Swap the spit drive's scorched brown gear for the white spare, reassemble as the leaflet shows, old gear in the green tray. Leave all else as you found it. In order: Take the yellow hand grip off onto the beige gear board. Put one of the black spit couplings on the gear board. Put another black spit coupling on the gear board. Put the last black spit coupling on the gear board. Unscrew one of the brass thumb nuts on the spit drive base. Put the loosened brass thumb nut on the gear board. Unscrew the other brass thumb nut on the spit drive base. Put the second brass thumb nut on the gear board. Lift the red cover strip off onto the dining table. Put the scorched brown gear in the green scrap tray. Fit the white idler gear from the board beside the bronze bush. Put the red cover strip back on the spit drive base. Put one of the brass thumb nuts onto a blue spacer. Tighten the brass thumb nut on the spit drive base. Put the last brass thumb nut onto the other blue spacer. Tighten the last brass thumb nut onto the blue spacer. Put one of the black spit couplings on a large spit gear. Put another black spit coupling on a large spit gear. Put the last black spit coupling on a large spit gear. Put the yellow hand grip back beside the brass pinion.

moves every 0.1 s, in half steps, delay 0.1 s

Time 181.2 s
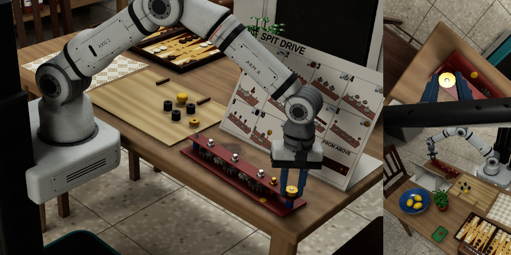C530 R566719552500600500403500524028e493618588

R498500499500626500500
R498500499500626500500
R497500501498618499500
R497500501498580499500
R499500502500534500500
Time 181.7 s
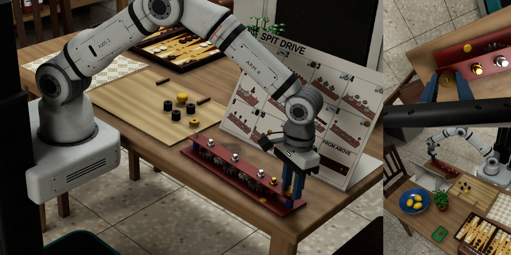C530 R566719552500600500462500592030e493618588

hold
hold
R499500502500526500500
R499500502500546500500
R499500502500538500500
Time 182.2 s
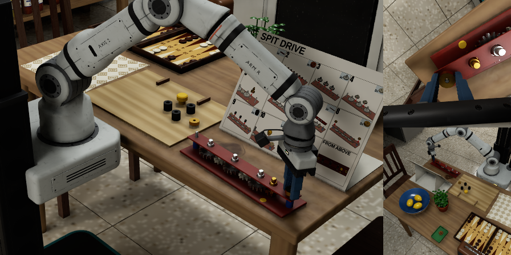C530 R566719552500600500483500599028e493618588

hold
hold
hold
R499500502500504500514
R499500502500504500512
hold
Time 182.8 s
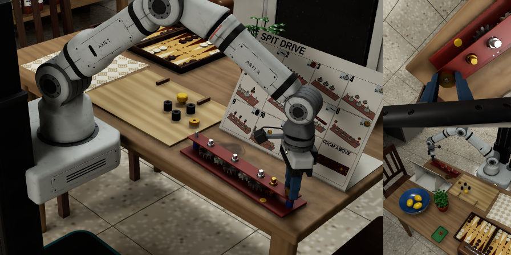C530 R566719552500600500490500599033e492618588

hold
hold
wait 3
R500482500
R497466505500492500504
R482466529500454500500
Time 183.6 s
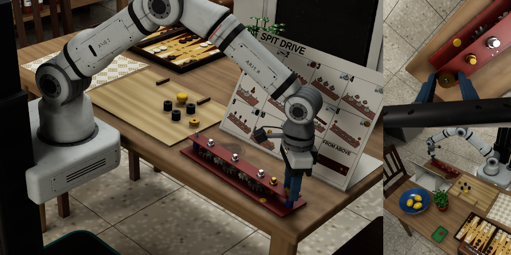C530 R566717552500600500490500600040e491616589

R465482558502414501500
R454492575502392501500
R452496579502386501500
R452498579502384501500
R454500580502384501500
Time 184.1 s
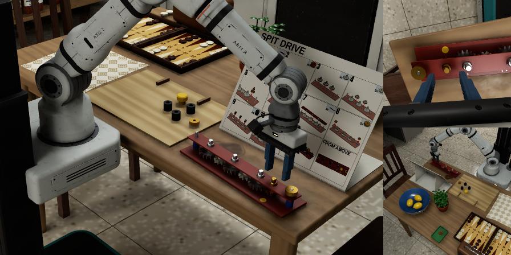C530 R558714566500600500428500570044e485607596

R454500580502386501500
R452500579502386501500
R452500579500384500500
R453500577500384500500
R455500578501384503500
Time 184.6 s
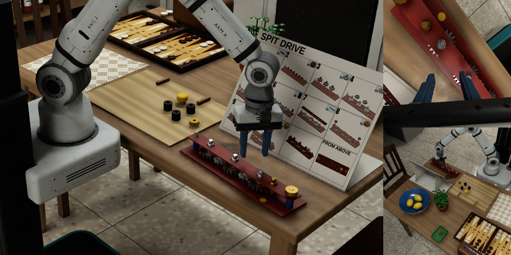C530 R544714588501600500406500465044e474597609

R455502578501386503500
R454502580502386501500
R452500579502384501500
R452500579502384501500
R452502579501384503500
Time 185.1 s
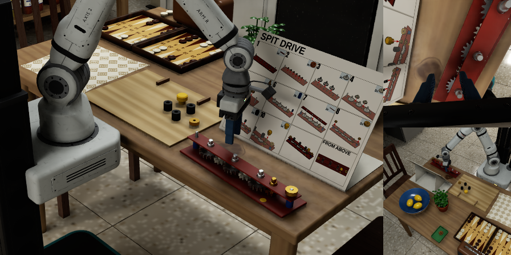C530 R533714606500600500471500404044e467592616

R452502579502386501500
R453502577502386501500
R453504577502386501500
R454506580501384503500
R454510580502384501500
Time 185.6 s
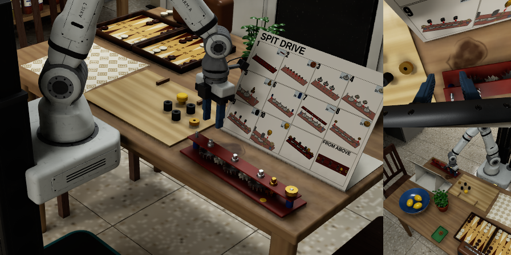C530 R520715628500600500574500433044e457588625

R454514575502388501500
R460522563502408501500
R473526547502432501500
R484520526502462501500
hold
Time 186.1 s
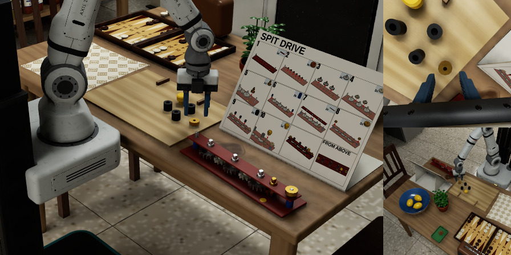C530 R510720644500600500600500507044e456588630

hold
hold
R501516498500490500497
R501532498500482500500
R501536498500486500507
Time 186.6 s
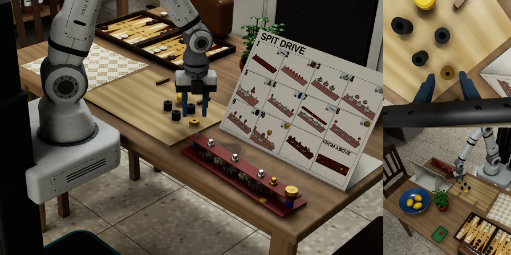C530 R510723644500600500599500514041e459589631

R500528500500494500500
R500514500
hold
R500500500
R498500499500500500477
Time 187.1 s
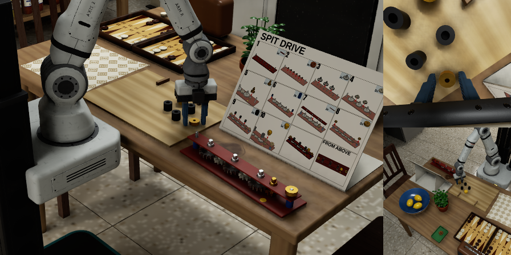C530 R510728644500600500598500518041e462591632

R500500500
hold
hold
hold
hold
R500488500
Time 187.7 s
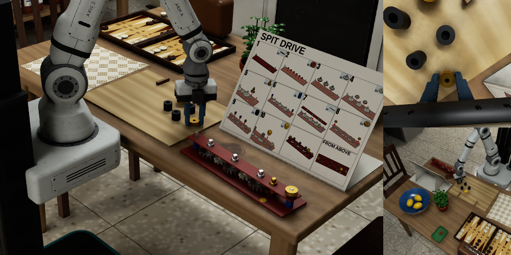C530 R510728644500600500598500518029e462591632

R500474496500496500500
R501454471500476500500
R505442444500450500500
R507436422500432500500
R506438415500424500500
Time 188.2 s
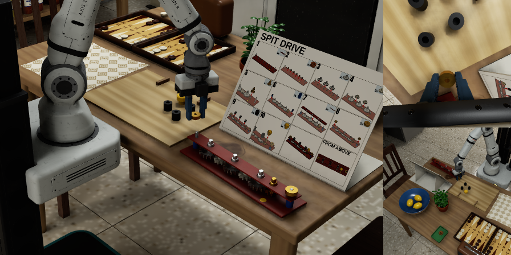C530 R511718637500600500591500541029e455588628

R505440412499422502500
R504444414499424502500
R505458430500438500500
R503476452498456499500
R502490474498476499500
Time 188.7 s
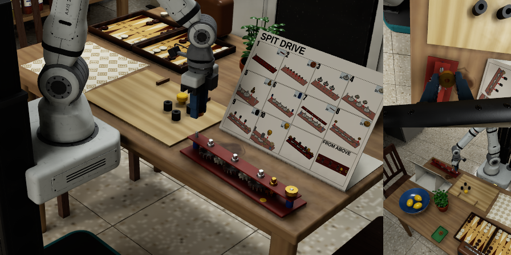C530 R512705616500600501549499587029e443585621

hold
hold
hold
R498518499500492500500
R496538498500482500500
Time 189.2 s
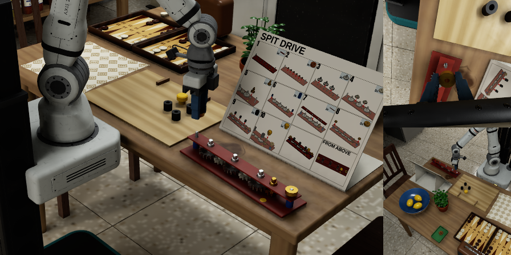C530 R512705615500600500543500590029e443585621

R497550496500478500500
R496546498500480500500
R496538498500488500500
R498528499
R500522500
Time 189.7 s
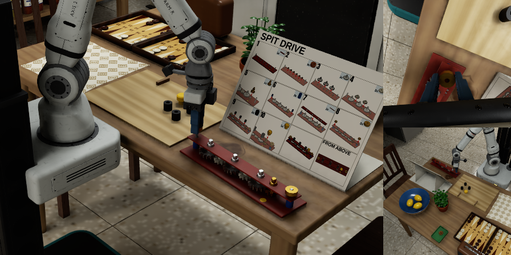C530 R511716614500600500531500595029e452587620

R500518500
R500512500
R500504500
hold
hold
R500502500500546500500
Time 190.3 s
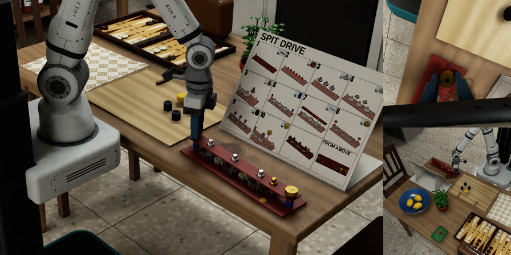C530 R511718614500600500531500595029e454587619

R500502500500592500500
R500502500500616500500
R500502500500618500500
R500502500500618500500
R500502500498620499500
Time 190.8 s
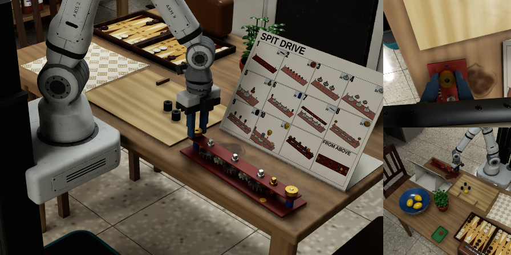C530 R511718614500600500586500552029e454587619

R500502500498620499500
R500502500498620499500
R500502500500618500500
R500502500500618500500
R500502500498620499500
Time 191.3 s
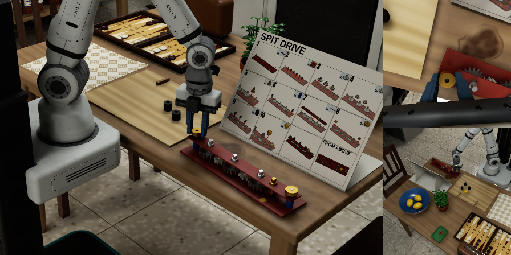C530 R511718614500600500588500452029e454587619

R500502500498620499500
R500502500498620499500
R500502500498620499500
R500502500498618499500
R500502500498618499500
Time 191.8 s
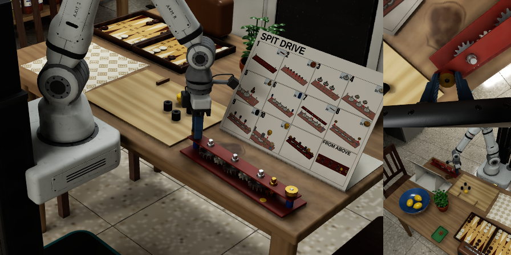C530 R511718614500600500492500400029e454588619

R500500500498620499500
R500500500498620499500
R500500500498618499500
R500500500498618499500
R500500500498618499500
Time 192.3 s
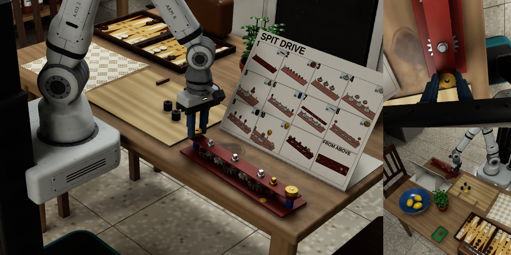C530 R511718614500600500410500456028e454588619

R499500502498618499500
R499500502500618500500
R499500502500618500500
R500500500500618500500
R500500500500618500500
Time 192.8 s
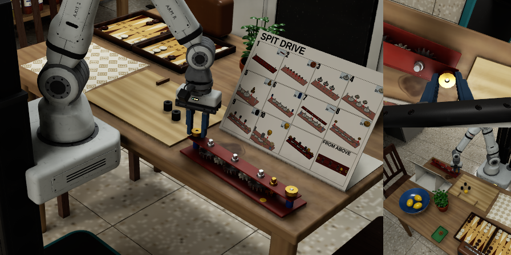C530 R511719614500600500417500556028e454588619

R500500500498618499500
R500500500498610499500
R500500500498570499500
R500500500498528499500
hold
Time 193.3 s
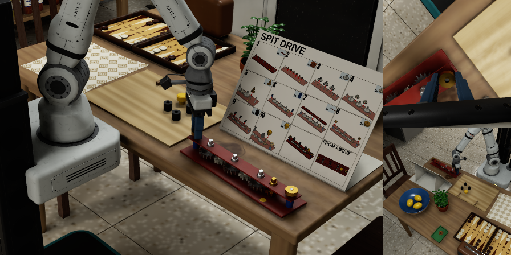C530 R511719614500600500485500599028e454588619

hold
R500500500500500500514
R500500500500500500506
hold
hold
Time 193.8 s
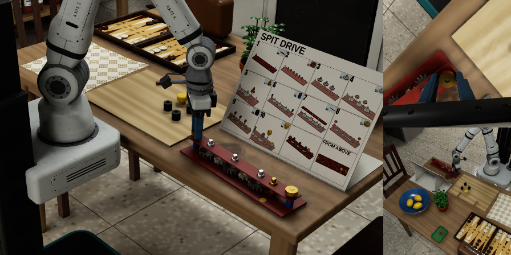C530 R511719614500600500486500599034e454588619

R500500500500492500500
R500500500500452500500
R500500500500406500500
R500500500500380500500
R500498500500376500500
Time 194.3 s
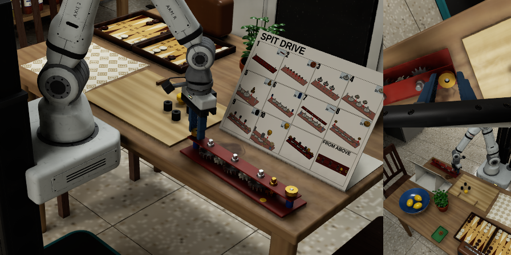C530 R511719614500600500437500577034e454588619

R500498500502374501500
R500500500502374501500
R500500500502376501500
R500500500500376500500
R500500500500374500500
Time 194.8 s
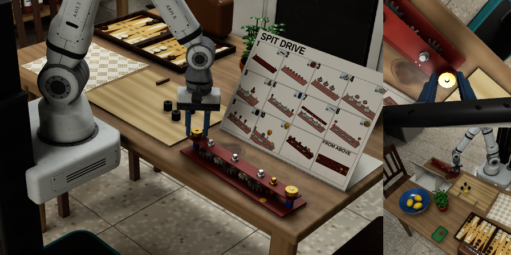C530 R511718615500600500402500478034e454587619

R500500500502374501500
R500500500502376501500
R500498500500376500500
R500500500500376500500
R500500500499374502500
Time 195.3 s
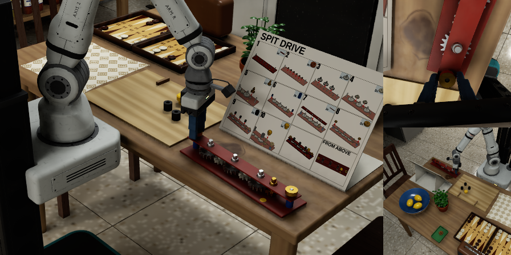C530 R511718615500600500465500406034e454587619

R500500500501374503500
R500498500502374501500
R500498500502376501500
R500500500500376500500
R500500500500376500500
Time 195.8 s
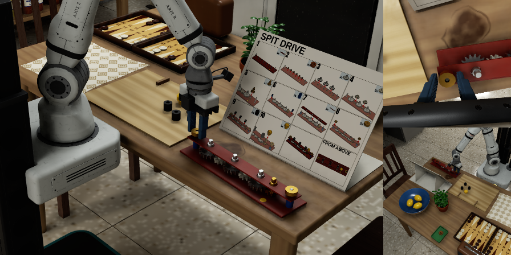C530 R511718615500600500576500435034e454588619

R500500500500374500500
R500500500502374501500
R500500500502374501500
R500500500502376501500
R500498500500376500500
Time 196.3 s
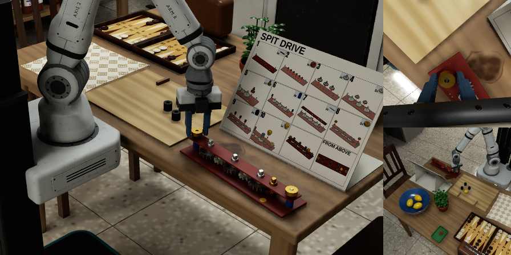C530 R511718615500600500596500529034e454588619

R500498500500376500500
R500500500500382500484
R498500499502424501500
R500500500502470501500
hold
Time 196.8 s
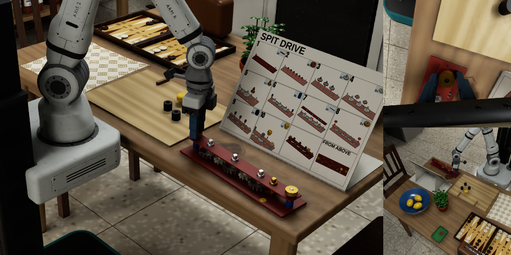C530 R511718614499600500538500593029e454588619

hold
hold
R502500501501508498500
R502500501499550497500
R502500501498594499500
R500500500498620499500
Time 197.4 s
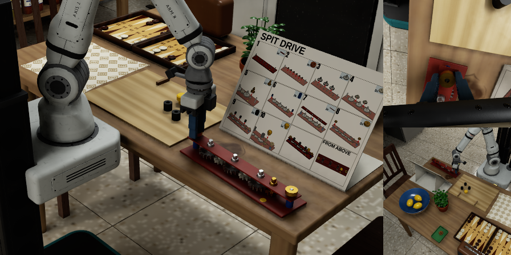C530 R511718615500600500565500576029e454587619

R500500500498626499500
R500500500498626499500
R500500500500624500500
R500500500500626500500
R500500500498626499500
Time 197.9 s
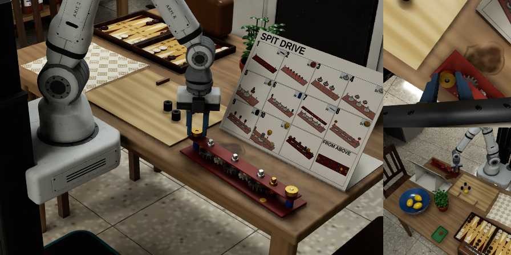C530 R511718615500600500599500487029e454587619

R500500500498626499500
R500500500498624499500
R500500500500624500500
R500500500498626499500
R500500500498626499500
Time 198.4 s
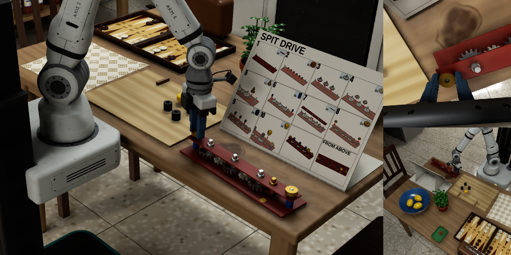C530 R512718614500600500521500402029e454588619

R500500500498626499500
R499500502498624499500
R499500502498624499500
R499500502498626499500
R499500502498626499500
